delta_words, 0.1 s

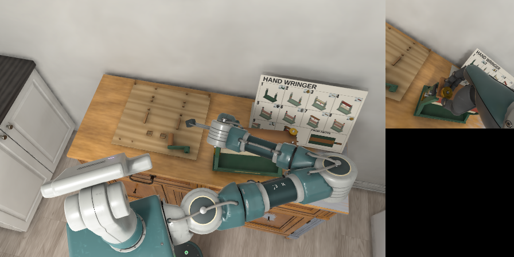R 84 996 528, -2 100 0, 33 0 94, 22, tips 15 27 124, 24 64 126, 6 63 125, -10 43 56, -22 42 51. Base. Camera 1256, -2 88 48, 100 2 0

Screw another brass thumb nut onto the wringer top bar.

R left 1 up 2 cw 29 tipright 1 close 15t504517495i498487496m500494498r500500500l500500500 B500500500
